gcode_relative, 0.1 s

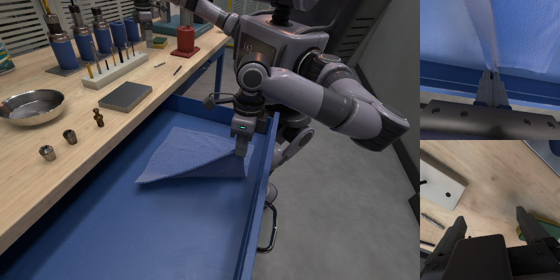R 486 -364 960, 0 0 -100, 0 -100 0, 94. L 415 364 892, -3 4 -100, -71 -71 -1, 4. Camera 676 666 1260, -36 -66 -66, -90 43 6

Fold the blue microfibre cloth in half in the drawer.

T2 G91 G1 X-14.8 Y-12.7 Z-5.9 A0.4 B0.4 C0.6 S0.0
